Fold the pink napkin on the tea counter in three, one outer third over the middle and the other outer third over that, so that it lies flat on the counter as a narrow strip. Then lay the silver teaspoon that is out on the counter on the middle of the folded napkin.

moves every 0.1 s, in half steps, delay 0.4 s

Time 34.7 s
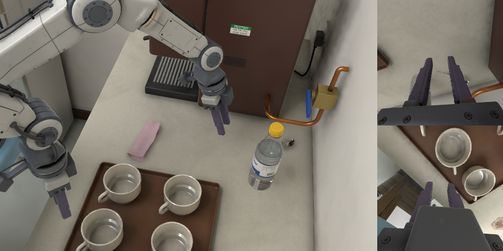C548 R449685361500600500553500415028e410571326 L539705438530595497536492593028e465601418

L546514492482456487500
L547512494482456487500
L547514494483456489500
L547514494483456489500
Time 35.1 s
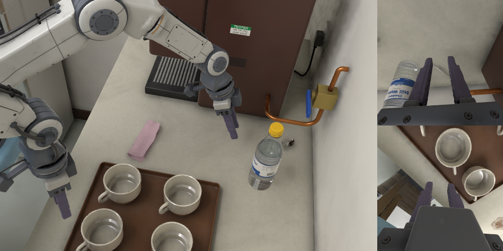C548 R449685361500600500554500416028e410571326 L546707437536593496511500599028e467605418

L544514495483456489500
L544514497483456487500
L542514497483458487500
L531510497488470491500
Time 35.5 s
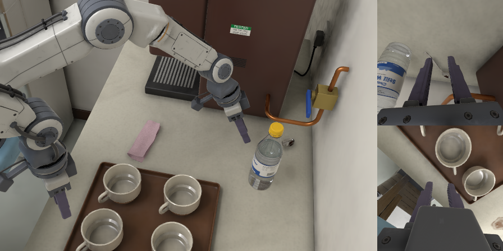C548 R449685361500600500554500416028e410571326 L554709436543590497486510598028e470610417

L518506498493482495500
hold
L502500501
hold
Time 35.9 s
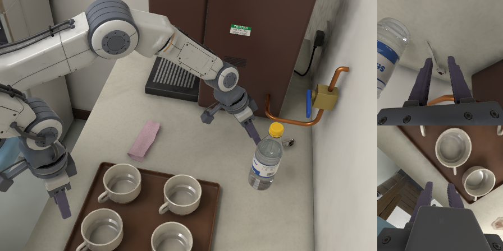C548 R449685361500600500554500416028e410571326 L561712435549587500463521591028e472615416

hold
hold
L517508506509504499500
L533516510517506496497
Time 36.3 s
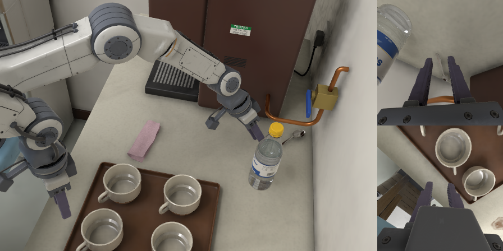C548 R449685361500600500554500416028e410571326 L563713435551586502456524587028e473616416

L547524511523508496500
L552528509526508495500
L551530506526508495500
L549532506524508494500
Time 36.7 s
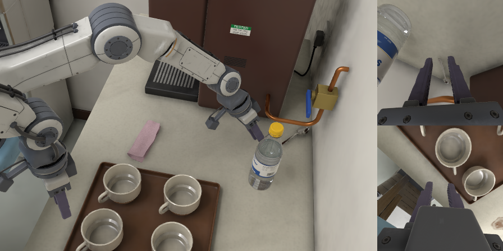C548 R449685361500600500554500416028e410571326 L564713435551586502457523587028e473617415

L537526505517506494500
L526520505
L513516505
L506514502502500501500
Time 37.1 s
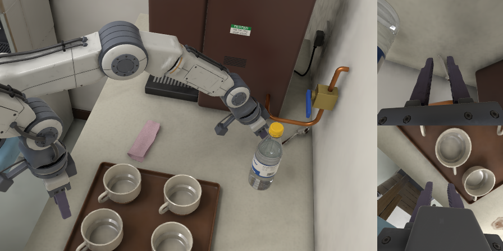C548 R449685361500600500554500416028e410571326 L572717437553584511461513591025e477626413

hold
hold
hold
hold
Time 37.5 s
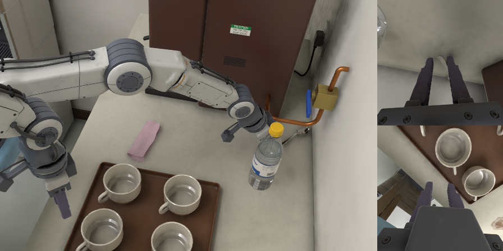C548 R449685361500600500554500416028e410571326 L577721437555582516464507593025e479634412

L502502501502500501492
L504500501502500501487
hold
L502500501502500501500
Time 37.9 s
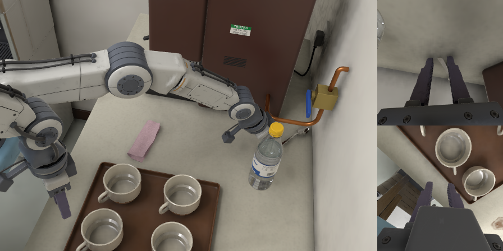C548 R449685361500600500554500416028e410571326 L577722438555582516464506593025e479635412

L502500501502500501497
hold
hold
hold
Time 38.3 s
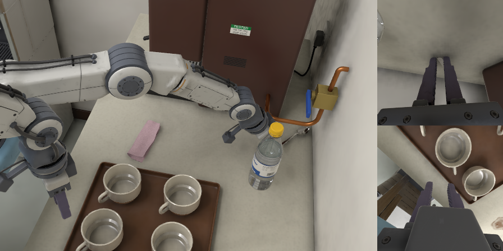C548 R449685361500600500554500416028e410571326 L577722438555582517464505593012e479636412

hold
hold
L498500499500500500503
L498500499500500500503
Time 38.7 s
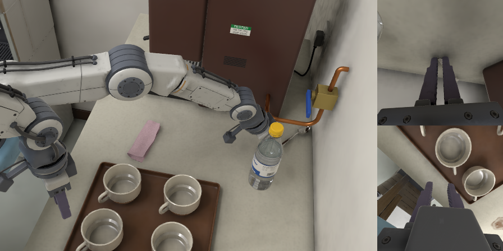C548 R449685361500600500554500416028e410571326 L578722438554582517464504593008e479636411

L498500499500500500495
L498500499
hold
L496500500500500500495
L491498501
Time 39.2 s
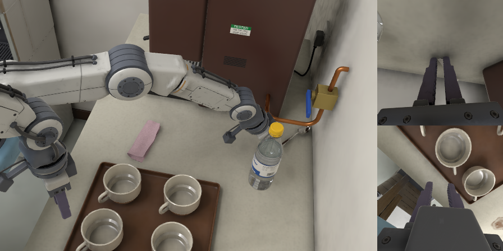C548 R449685361500600500554500416028e410571326 L577722438554582517464504593003e479636411

L483498500499500502500
L470498501498500506500
L455498500496502511500
L441498499492502521500
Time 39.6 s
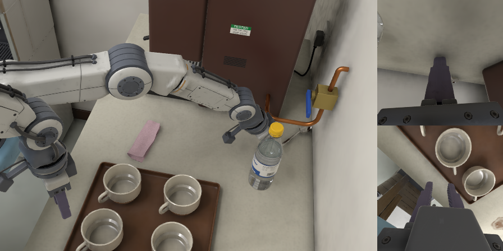C548 R449685361500600500554500416028e410571326 L577722438554582517464504593000e479636411

L429500497489502528500
L419500493489500534500
L414502491488498538500
L412502488486496542500
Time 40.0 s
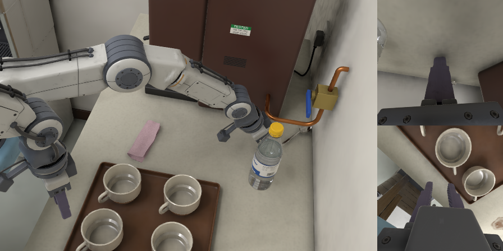C548 R449685361500600500554500416028e410571326 L572722438552584516464504593000e478631412

L412502490486494544500
L410502490485494546500
L414502491486494544500
L418502490487494540500
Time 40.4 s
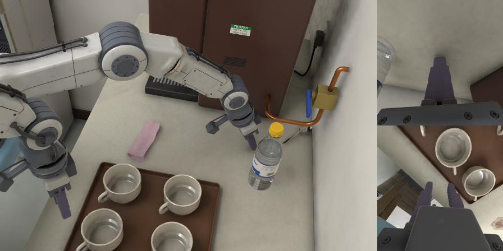C548 R449685361500600500554500416028e410571326 L559722437535593511463503593000e477625413

L429498490489494530500
L439492492493492519500
L449482494496492509500
L453472495499490504500
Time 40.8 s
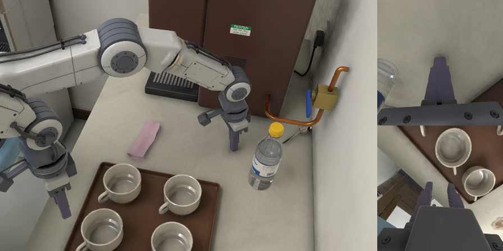C548 R449685361500600500554500416028e410571326 L545723435511599504460501592000e476624415

L463472497499490502500
L475480499
hold
hold
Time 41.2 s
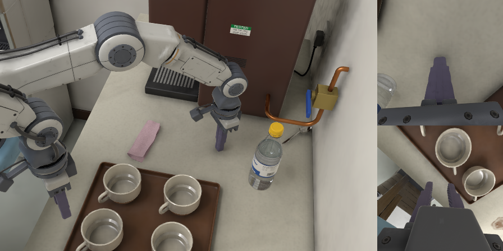C548 R449685361500600500554500416028e410571326 L535721434500600500456500590000e475621415

hold
hold
L533498508507502488500
L566496517514506475500
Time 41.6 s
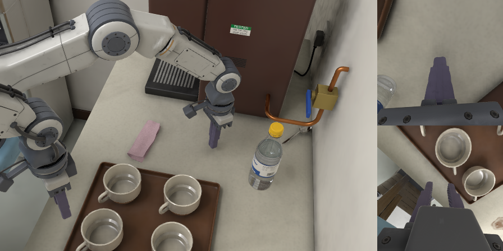C548 R449685361500600500554500416028e410571326 L531718434500600500453500588000e472614415

L595496519518510464500
L602496517520512458500
L602498513521510456500
L603498511520510454500
L600500512518510453500
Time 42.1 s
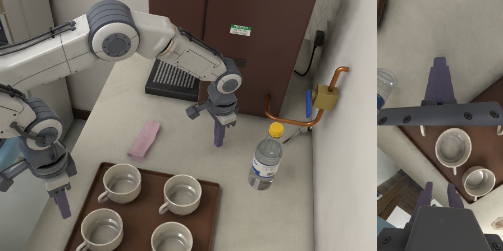C548 R449685361500600500554500416028e410571326 L537718435508600504454500589000e473614415

L598502511516510453500
L595502510515508454500
L591504509516508459500
L583506506514506463500
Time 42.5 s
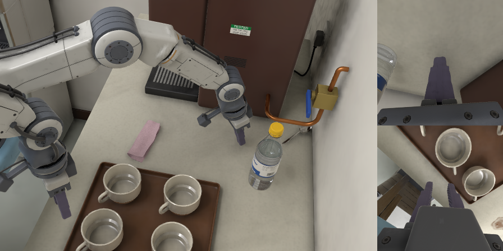C548 R449685361500600500554500416028e410571326 L553718438531594513459501591000e474617413

L576508503512504468500
L563510502510502474500
L549512501507502481500
L532512501
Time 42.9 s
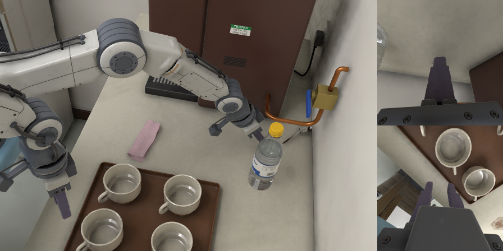C548 R449685361500600500554500416028e410571326 L569718439554582519464502593000e476622412

L517512500502500494500
L508510501
L504506501
hold
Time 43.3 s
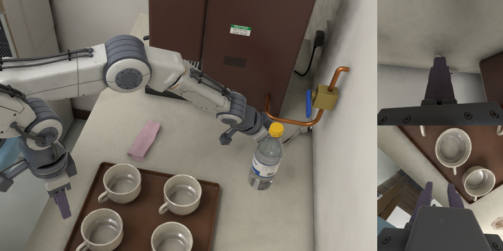C548 R449685361500600500554500416028e410571326 L579720440565573522466502594000e478631411

hold
L496502499
L492502499499500502500
L484502498498500506500
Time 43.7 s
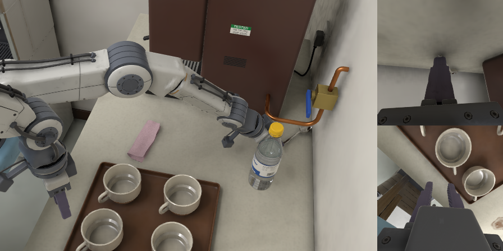C548 R449685361500600500554500416028e410571326 L580721440566572523466502594000e479634411

L475502497496500509500
L469502497496500511500
L465502495495500513500
L463502495495500513500
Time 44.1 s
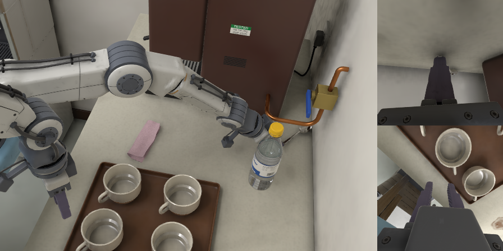C548 R449685361500600500554500416028e410571326 L580721440566572522466502594000e479634411

L463502495495498513500
L472502496
hold
hold
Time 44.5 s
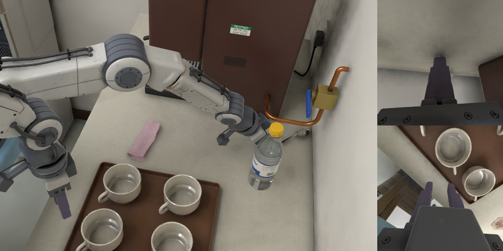C548 R449685361500600500554500416028e410571326 L574721439561577521466502594000e478629412

L498500499499500502500
hold
hold
hold
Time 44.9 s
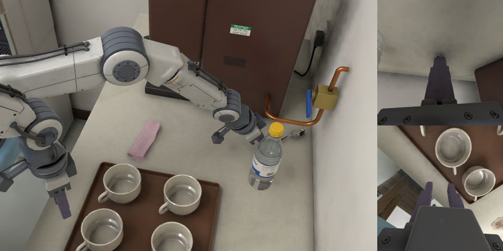C548 R449685361500600500554500416028e410571326 L571722439558579520465502594000e478627412

hold
L488502498498500506500
L474502496496500511500
L453502493492500521500
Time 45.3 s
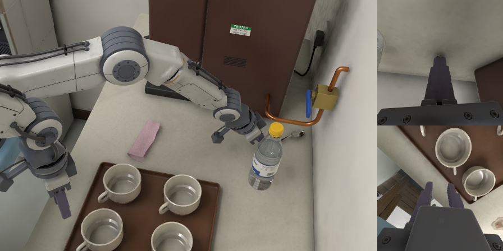C548 R449685361500600500554500416028e410571326 L571721439557580520465502594000e477626412

L435502491490498526500
L419502487491500531500
L409504485490500533500
L405502486490500533500
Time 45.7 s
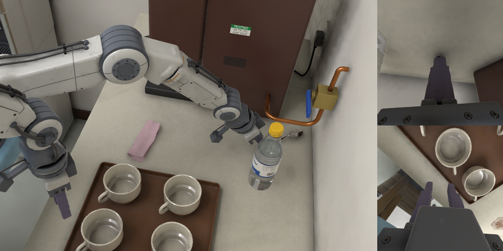C548 R449685361500600500554500416028e410571326 L569722438555582519465502594000e477626412

L405502486489500530500
L406502484490500526500
L408504484494500521500
L418502486496500516500
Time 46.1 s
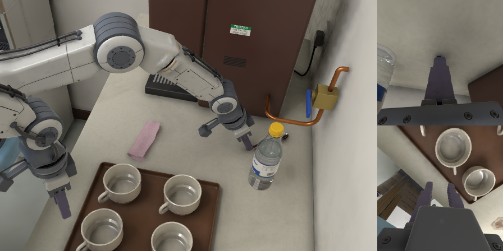C548 R449685361500600500554500416028e410571326 L556722436540590514464501593000e475619412

L431502489498500512500
L452500492497500507500
L470498495497500507510
L486490497497502507507
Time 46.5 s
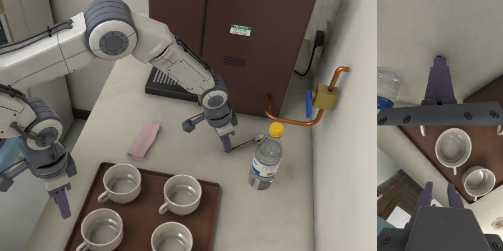C548 R449685361500600500554500416028e410571326 L541722434527596510464501593000e472612413

L500482500496504511518
L519472505493504519500
L538466512491502524513
L547472516490500526500
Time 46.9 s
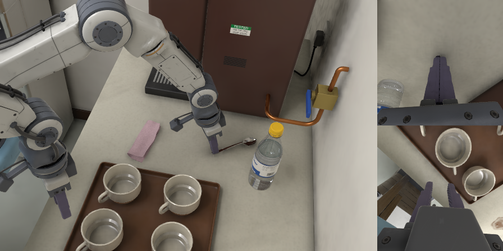C548 R449685361500600500554500416028e410571326 L533722433523597508464500593010e470607413

L551480517491500524500
L549488516492500521500
L540492513494500517500
L525494507
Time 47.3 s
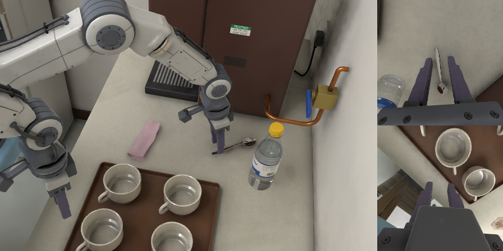C548 R449685361500600500554500416028e410571326 L536718434513599504466500594028e471609414

hold
hold
hold
hold
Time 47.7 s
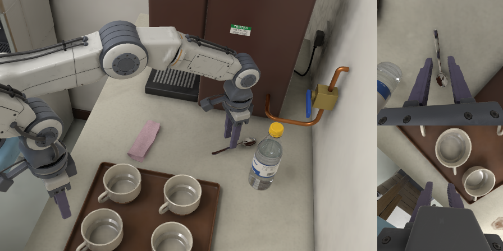C548 R449685361500600500554500416028e410571326 L543716436501600500466500594028e476626416

L514514503500498500500
L523526502500496500497
L523538502
L513536500
L504526501501498498500
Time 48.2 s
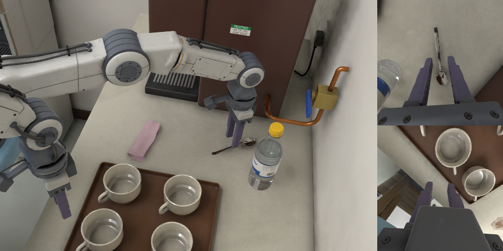C548 R449685361500600500554500416028e410571326 L544716436500600500466500594028e477631416

L502520501
hold
hold
hold
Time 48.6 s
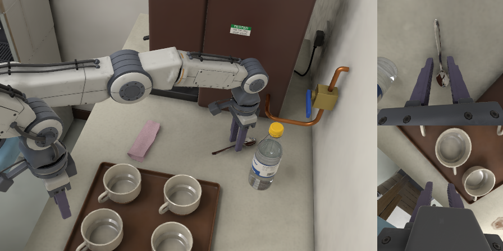C548 R449685361500600500554500416028e410571326 L547721437500600500464500593025e478643416

L500500500500500500490
hold
hold
hold
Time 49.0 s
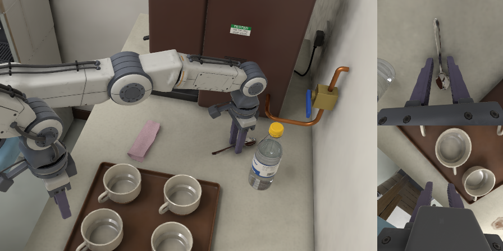C548 R449685361500600500554500416028e410571326 L547723437500600500463500593025e478644416

L500500500500500500493
hold
L500500500500500500495
hold
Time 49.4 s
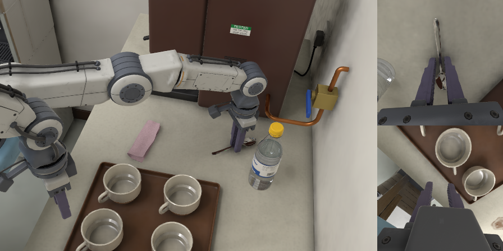C548 R449685361500600500554500416028e410571326 L548723437500600500463500593015e478645416

hold
hold
L500498500
L498492499
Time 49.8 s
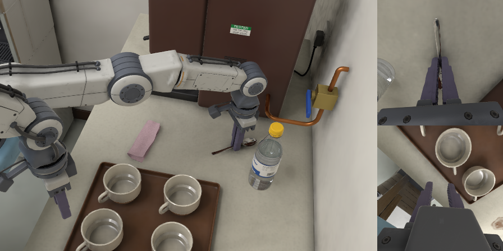C548 R449685361500600500554500416028e410571326 L548723437500600500463500593005e478645416

L498482499
L489468500
L480460501
L478466500
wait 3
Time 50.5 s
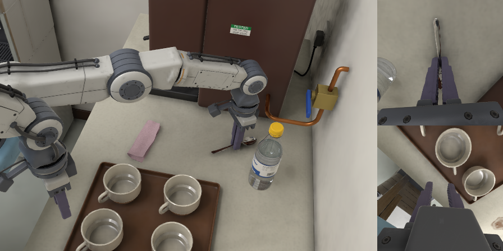C548 R449685361500600500554500416028e410571326 L547721437500600500463500593005e478641416

hold
L471490502500488500500
L443482504500476500500
L414474506500464500500
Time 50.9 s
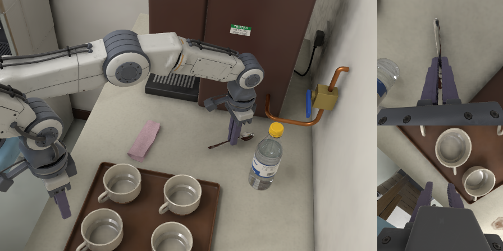C548 R449685361500600500554500416028e410571326 L544717437500600500463500593005e477631416

L399476507500460500500
L391480506499458502500
L387484504499456502500
L385488504499456502500
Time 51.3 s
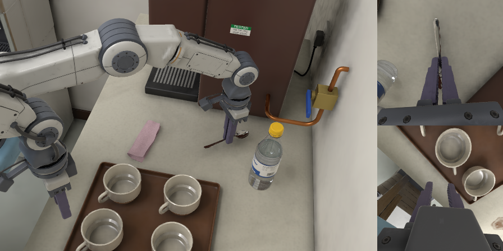C548 R449685361500600500554500416028e410571326 L540715437501600500457500590005e476625416

L388492503499456502500
L388496503499456502500
L388500503499456502500
L388506503499456502500
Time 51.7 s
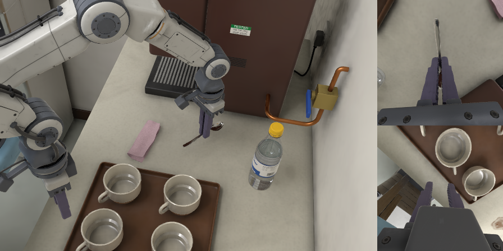C548 R449685361500600500554500416028e410571326 L520712438501600500434501575005e466603418

L390512503500456500500
L393522505500456500500
L397534506499456502500
L421538505499466502500
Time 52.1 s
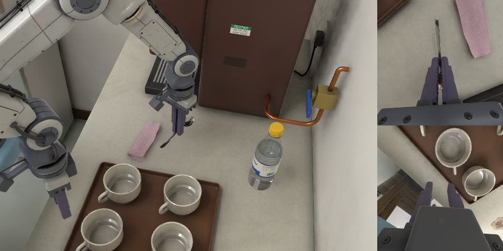C548 R449685361500600500554500416028e410571326 L504711439500600500419501559005e460595419

L454538502
L480532501502492501500
L496526500
hold
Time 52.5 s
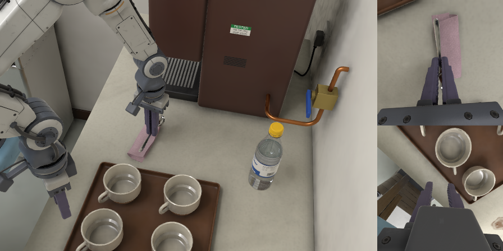C548 R449685361500600500554500416028e410571326 L487715440500600499407501537005e453589421

hold
L500502500
hold
hold
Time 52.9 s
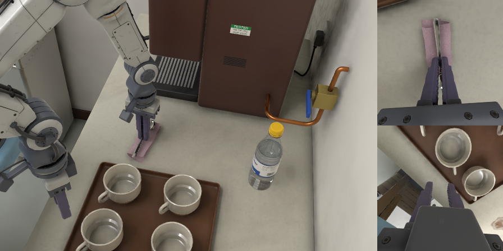C548 R449685361500600500554500416028e410571326 L483721440500600500405500532005e454591423

hold
L500502500
L501504498
hold
L500504500500500500510
L500502500500500500506
L500500500
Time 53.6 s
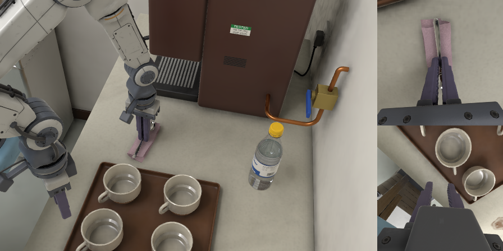C548 R449685361500600500554500416028e410571326 L483721440500600500405500532005e455592424

hold
L500498500500500500506
hold
hold
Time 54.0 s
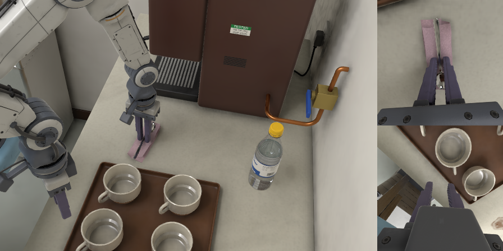C548 R449685361500600500554500416028e410571326 L483722440500600500405500532011e455592424

hold
hold
hold
L500498500500500500503
L500494500
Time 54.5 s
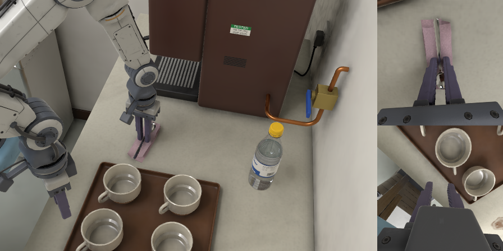C548 R449685361500600500554500416028e410571326 L483722440500600500405500532017e455592424

L500484500500500500506
L498466499
L498446499500500500524
L493416502
